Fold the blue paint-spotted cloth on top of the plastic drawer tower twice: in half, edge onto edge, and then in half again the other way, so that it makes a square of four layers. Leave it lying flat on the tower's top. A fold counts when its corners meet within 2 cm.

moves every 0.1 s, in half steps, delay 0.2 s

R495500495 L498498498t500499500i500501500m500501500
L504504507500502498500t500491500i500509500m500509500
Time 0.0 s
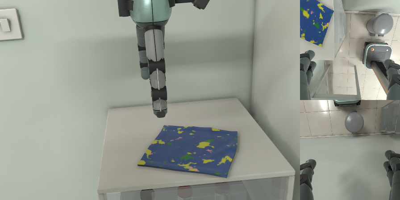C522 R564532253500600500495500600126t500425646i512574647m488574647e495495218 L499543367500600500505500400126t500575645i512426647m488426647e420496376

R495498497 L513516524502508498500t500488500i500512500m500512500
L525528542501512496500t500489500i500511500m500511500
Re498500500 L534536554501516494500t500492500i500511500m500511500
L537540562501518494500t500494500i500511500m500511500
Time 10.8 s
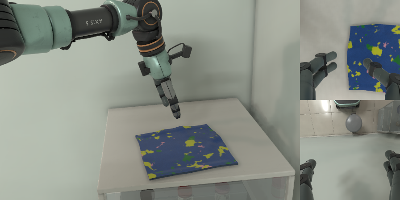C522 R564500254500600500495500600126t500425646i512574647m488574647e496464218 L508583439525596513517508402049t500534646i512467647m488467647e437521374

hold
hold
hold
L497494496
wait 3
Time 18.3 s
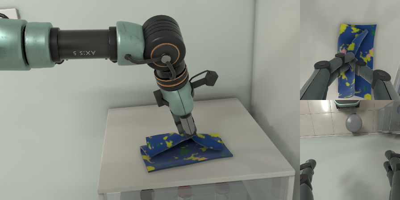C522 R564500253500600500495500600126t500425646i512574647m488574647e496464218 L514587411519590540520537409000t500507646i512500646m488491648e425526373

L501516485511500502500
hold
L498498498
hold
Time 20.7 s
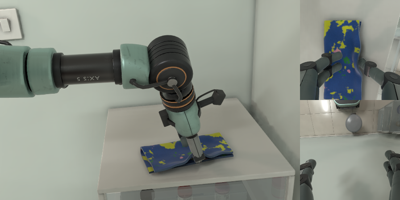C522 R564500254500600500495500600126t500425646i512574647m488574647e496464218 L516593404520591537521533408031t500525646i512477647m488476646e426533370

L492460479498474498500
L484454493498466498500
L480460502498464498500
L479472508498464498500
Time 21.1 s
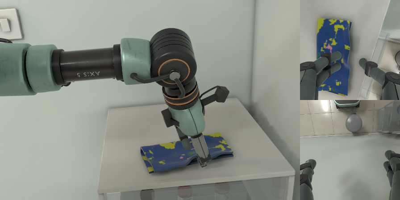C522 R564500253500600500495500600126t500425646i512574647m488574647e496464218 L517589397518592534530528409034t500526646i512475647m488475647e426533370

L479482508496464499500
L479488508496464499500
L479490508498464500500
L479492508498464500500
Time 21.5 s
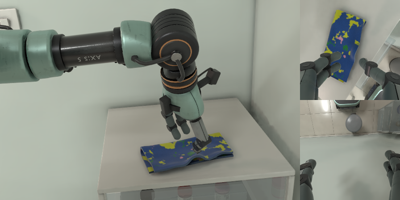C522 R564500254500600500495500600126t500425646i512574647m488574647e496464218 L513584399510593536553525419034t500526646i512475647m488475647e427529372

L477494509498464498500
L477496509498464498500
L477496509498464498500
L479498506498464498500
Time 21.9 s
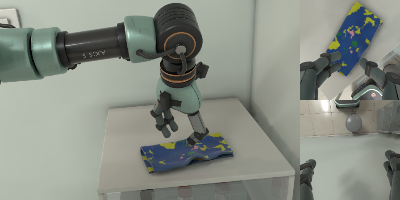C522 R564500253500600500495500600126t500425646i512574647m488574647e496464218 L509582401501594535573524436034t500526646i512475647m488475647e429529372

L479498508498464498500
L477500509498464498500
L477498509498464498500
L477498509498464498500
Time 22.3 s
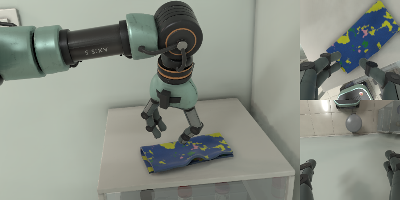C522 R564500254500600500495500600126t500425646i512574647m488574647e496464218 L504583403493594532588522457034t500526646i512475647m488475647e430529372

L479498508498464498500
L479500508498464498500
L477500509498464498500
L478500511498464498500
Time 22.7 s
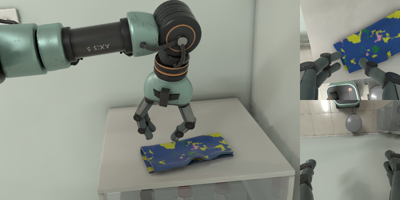C522 R564500254500600500495500600126t500425646i512574647m488574647e496464218 L500583405486595528596520481034t500526646i512475647m488475647e430528372

L478498511498464498500
L477498509498464498500
L479498506498468498500
L486498503498480500500
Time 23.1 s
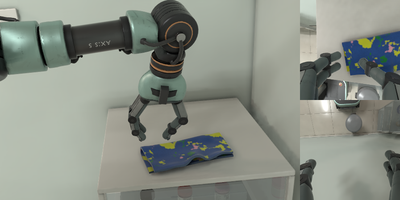C522 R564500254500600500495500600126t500425646i512574647m488574647e496464218 L496584408480596521598519507034t500526646i512475647m488475647e431527372

hold
hold
hold
L496508493504500489500
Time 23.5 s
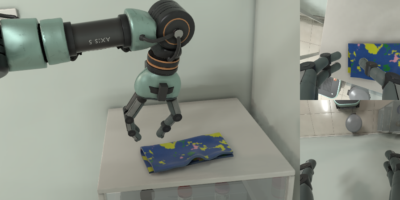C522 R564500254500600500495500600126t500425646i512574647m488574647e496464218 L494584409478596516596519521034t500526646i512475647m488475647e431526373

L496520489506498480500
L493532485505498476500
L494540483503498477500
L497540486501498484500
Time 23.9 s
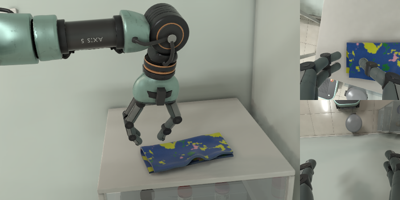C522 R564500254500600500495500600126t500425646i512574647m488574647e496464218 L494586408484597519597512522034t500526646i512475647m488475647e426522375

L498532492
L499518496
hold
hold
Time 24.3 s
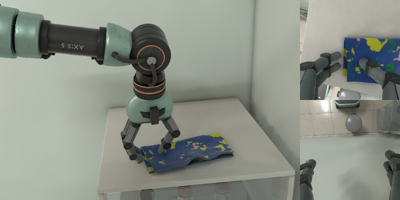C522 R564500253500600500495500600126t500425646i512574647m488574647e496464218 L494595406494598520597501524034t500526646i512475647m488475647e421518377

hold
hold
hold
L496498501t500501500
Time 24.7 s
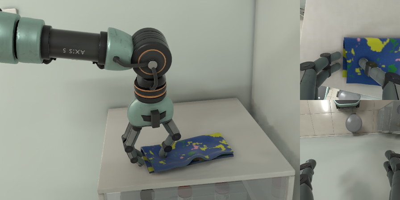C522 R564500253500600500495500600126t500425646i512574647m488574647e496464218 L494596406495598520597501524034t500526646i512475647m488475647e421519376

hold
hold
hold
hold
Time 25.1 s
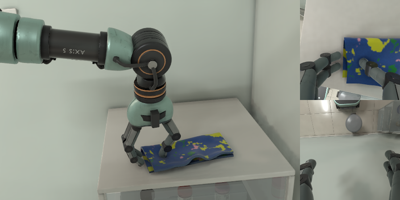C522 R564500253500600500495500600126t500425646i512574647m488574647e496464218 L494596406495598520597501524034t500526645i512475647m488475647e421519376

L498500498
L498502498
hold
L496500499t500495500i500506500m500505500
hold
Li500506500m500505500
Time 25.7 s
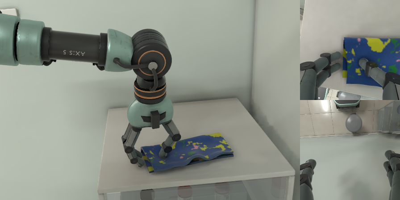C522 R564500253500600500495500600126t500425646i512574647m488574647e496464218 L494596406495598520597501524034t500526645i512475647m488475647e421520376

Lt500495500i500506500m500505500
L496500499i500506500m500505500
Lt500496500i500506500m500505500
Lt500496500i500506500m500505500
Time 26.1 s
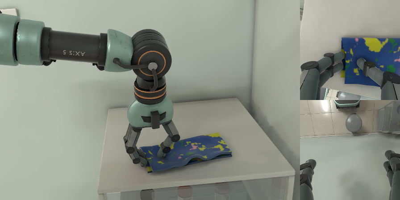C522 R564500253500600500495500600126t500425646i512574647m488574647e496464218 L494596406495598520597500524023t500521645i512482647m488480647e421520376

Lt500496500i500506500m500505500
L495502497t500496500i500506499m500505500
Lt500496500i500506499m500505500
L496500499t500496500i500506500m500505500
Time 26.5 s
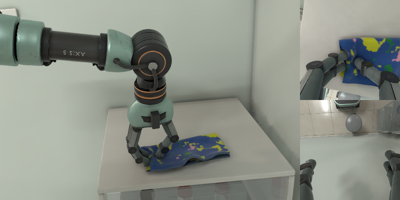C522 R564500253500600500495500600126t500425646i512574647m488574647e496464218 L494596406495598520597500523012t500517645i512489647m488486647e421520376

Lt500496500i500505500m500506500
Lt500495500i500506500m500506500
Lt500499500i500506499m500507499
Lm500508499
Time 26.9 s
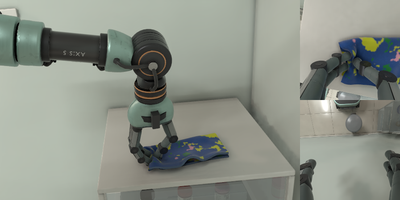C522 R564500253500600500495500600126t500425646i512574647m488574647e496464218 L494596406495598520597500523005t500514646i512494647m488490647e422521376

L494502499t500496499i500504498m500504498
Lt500492497i500506497m500506497
Lt500491497i500506497
L496500499m500506497
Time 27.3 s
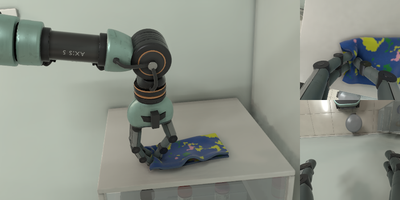C522 R564500253500600500495500600126t500425646i512574647m488574647e496464218 L494596406495598520597500523003t500515646i512496648m488494648e421520376

hold
hold
hold
L500490498
L502482500
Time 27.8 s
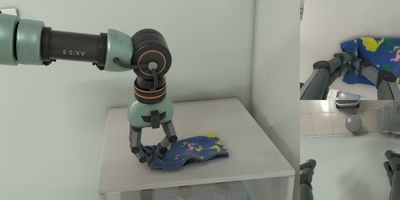C522 R564500253500600500495500600126t500425646i512574647m488574647e496464218 L494596406495598520597500523002t500514646i512497647m488494647e421520376

L506472501
L508464500502500502500
L511458502
L515454501
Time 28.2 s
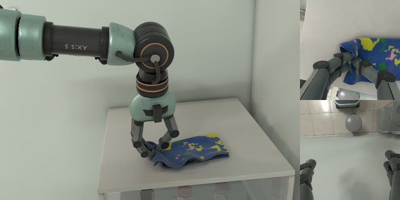C522 R564500254500600500495500600126t500425646i512574647m488574647e496464218 L495593407494598520597501524001t500514646i512497647m488494647e422519376

L519452502
L519454504
L511472502
hold
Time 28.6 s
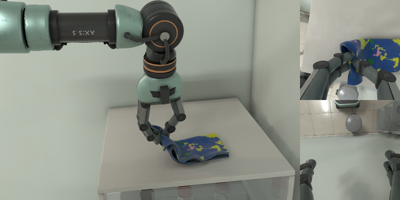C522 R564500253500600500495500600126t500425646i512574647m488574647e496464218 L499583407494598521597501524001t500514646i512497647m488494647e425518377

hold
hold
L509492504
L524488509
L540488514500502498500
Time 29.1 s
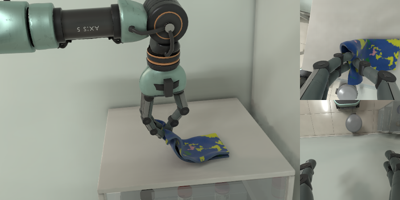C522 R564500254500600500495500600126t500425646i512574647m488574647e496464218 L501581408494598521597501524001t500514646i512497647m488494647e427519376

L548488516
L555494517500502500500
L556504513
L551516510
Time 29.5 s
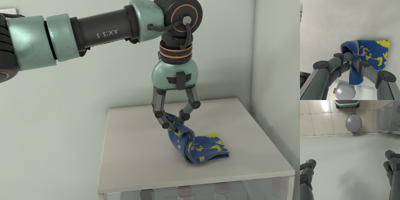C522 R564500254500600500495500600126t500425646i512574647m488574647e496464218 L508580411495598520597501523001t500514646i512497647m488494647e437528371

L540524508
L532530506
L521534504
L515532501
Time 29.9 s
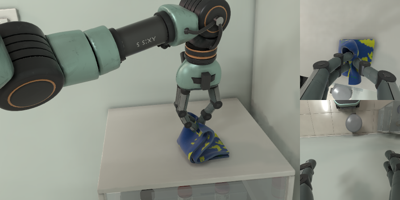C522 R564500254500600500495500600126t500425646i512574647m488574647e496464218 L519583414494598519597501522001t500514646i512497647m488494647e453532363

L512528499
L506514499
hold
hold
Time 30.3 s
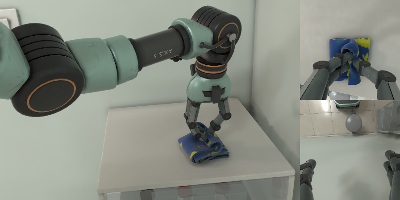C522 R564500254500600500495500600126t500425646i512574647m488574647e496464218 L524590415494598520597501522001t500514646i512497647m488494647e460533359

hold
Lt500494498i500504498m500504498
Lt500499499i500496499m500498499
Lt500504499i500487499m500490499
